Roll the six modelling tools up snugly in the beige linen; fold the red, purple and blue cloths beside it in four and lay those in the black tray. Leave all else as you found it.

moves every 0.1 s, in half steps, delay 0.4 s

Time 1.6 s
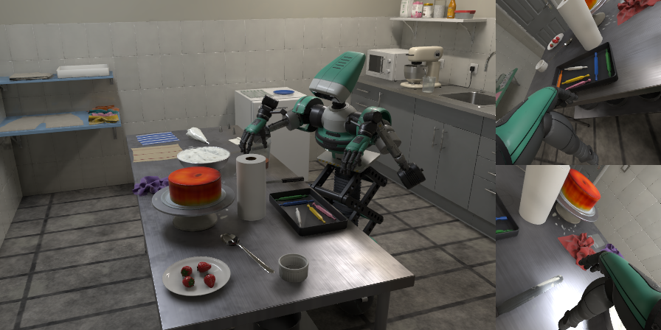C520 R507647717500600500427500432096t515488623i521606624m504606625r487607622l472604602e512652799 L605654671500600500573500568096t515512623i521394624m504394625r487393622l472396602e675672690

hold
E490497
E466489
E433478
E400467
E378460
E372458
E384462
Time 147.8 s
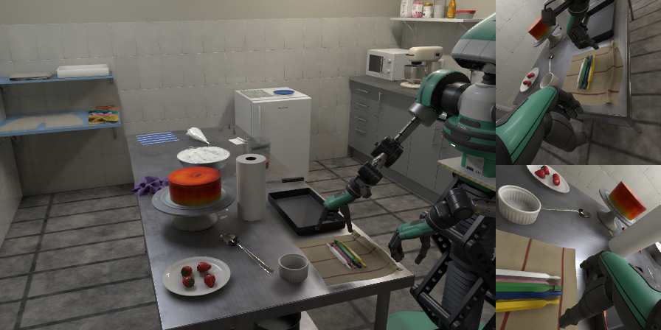C520 R569673577500600499403500524065t515492624i515601625m507544574r490540566l478539559e633631648 L610663512499600499581500442030t515476624i521431625m504431625r487430622l473428609e711626499

R490500539502536501500
R491498537502536501500
R491498535500536500500
R491500535500536500500
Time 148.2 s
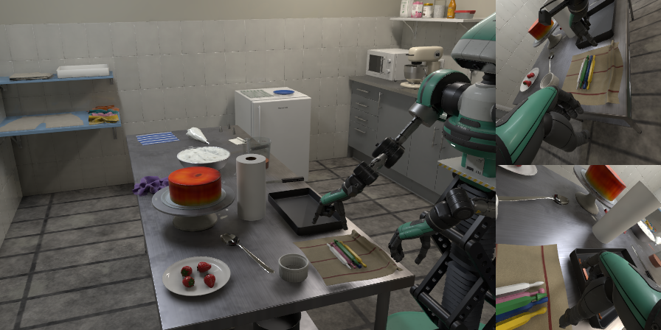C520 R567673585500600499412500548065t515492624i515601625m507544574r490540566l478539559e633631647 L610663512499600499581500442030t515476624i521431625m504431625r487430622l473428609e711626499

R491500537500536500500
R491500537500536500500e491490495
R491502537501534498500
R490506539501532498500
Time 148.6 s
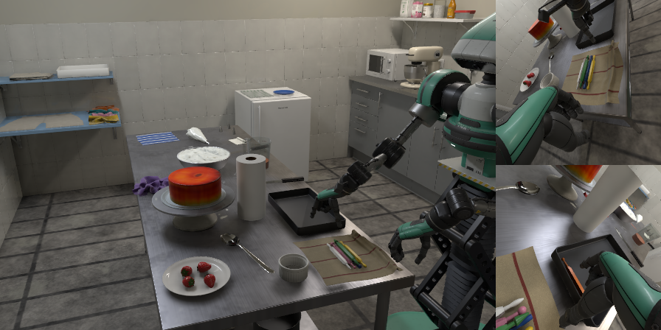C520 R565673593499600500430500571065t515492624i515601625m507544574r490540566l478539559e633631645 L610663512499600499581500442030t515476624i521431625m504431625r487430622l473428609e711626499

R490510539500532500500
R491512535502528501500
R491510529502522501500
R493508521500514500500
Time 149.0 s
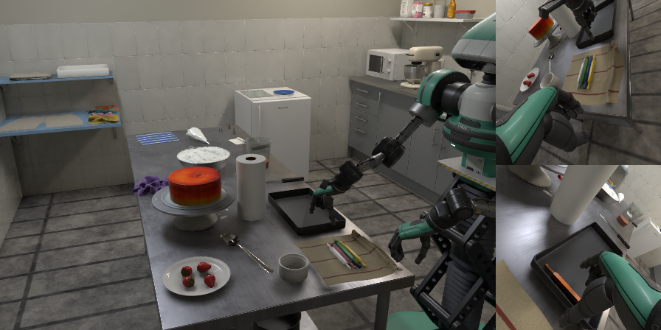C520 R563673600500600500447500585065t515492624i515601625m507544574r490540566l478539559e632629644 L610663512499600499581500442030t515476624i521431625m504431625r487430622l473428609e711626499

R495506515500510500500
Rt501503501
R499504504t502505502
Rt502506502
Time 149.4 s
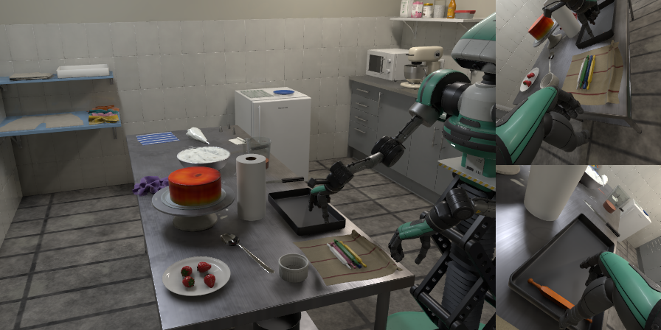C520 R561675607500600500464500593068t514489623i515601625m507544574r490540566l478539559e631628644 L610663512499600499581500442030t515476624i521431625m504431625r487430622l473428609e711626499

Rt502507502
Rt502508502
R501498503t503508502
R501494504503500499500t503507502
R498498508t502504501
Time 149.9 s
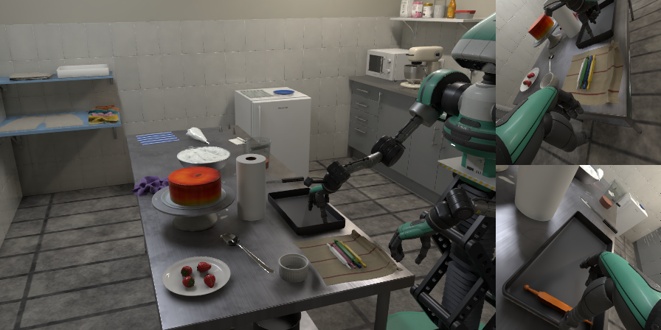C520 R561675608500600499467501594069t514488623i515601625m507544574r490540566l478539559e631628644 L610663512499600499581500442030t515476624i521431625m504431625r487430622l473428609e711626499

R495502511t500500501
R498510508502500501500t499497499
R501514504t498496499
hold
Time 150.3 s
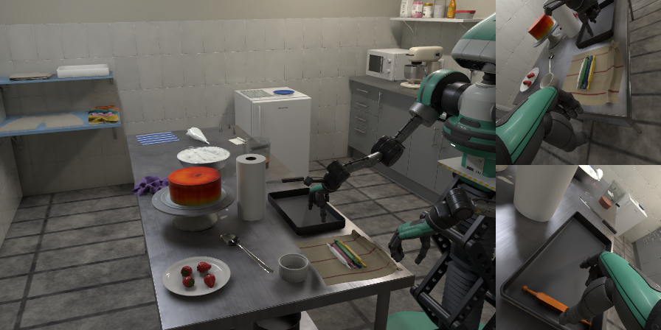C520 R561675609500600500467500594061t517496625i515601625m507544574r490540566l478539559e631628644 L610663512499600499581500442030t515476624i521431625m504431625r487430622l473428609e711626499

hold
hold
R498500499
R497504497
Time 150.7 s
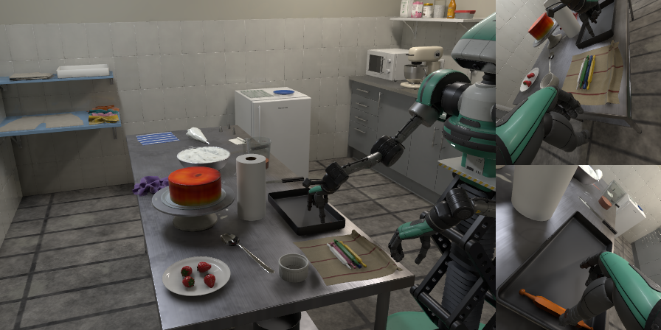C520 R560677610500600501467499594065t515492624i515601625m507544574r490540566l478539559e631628644 L610663512499600499581500442030t515476624i521431625m504431625r487430622l473428609e711626499

R497506495497500501500
R497508497
R499510497
R501510498
R500510500
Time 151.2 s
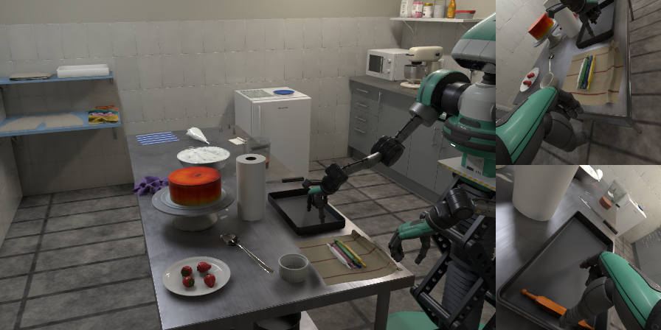C520 R560678610500600500467500594065t515492624i515601625m507544574r490540566l478539559e631628644 L610663512499600499581500442030t515476624i521431625m504431625r487430622l473428609e711626499

R499512502
R501512503
R502510501
hold
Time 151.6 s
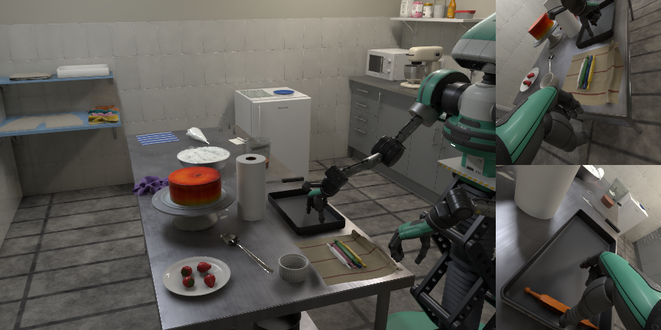C520 R560680609500600500467500594065t515492624i515601625m507544574r490540566l478539559e631628643 L610663512499600499581500442030t515476624i521431625m504431625r487430622l473428609e711626499

hold
hold
R499500504t500506500i500495500
R498500508t500511500i500490500
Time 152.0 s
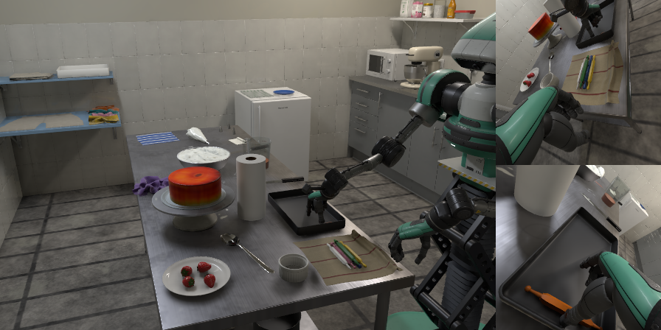C520 R560682609500600500467500594065t515492624i515601625m507544574r490540566l478539559e632628643 L610663512499600499581500442030t515476624i521431625m504431625r487430622l473428609e711626499

R497500510t500511498i500491500
R497500510t500510493i500495498
R498502508t500505495i500495493
R498502506t500503495
Rt500502501i500497498
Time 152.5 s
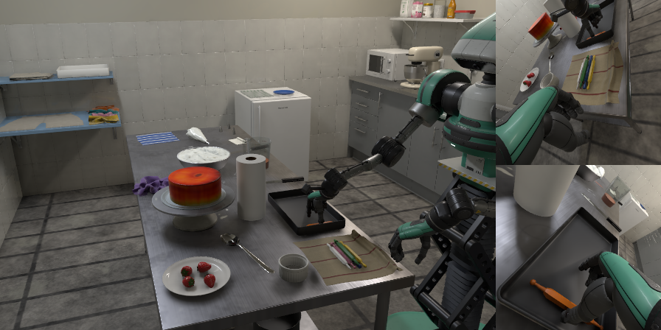C520 R559682611500600500467500594048t515504624i515590626m507544574r490540566l478539559e632629644 L610663512499600499581500442030t515476624i521431625m504431625r487430622l473428609e711626499

R501500503t500507499i500494499m500500498r500500499l500501499
Rt501500499i500499498m500500501r500500501l501500500
Rt499499498i500501497r500500501
Rt500496498r500500501l500500501
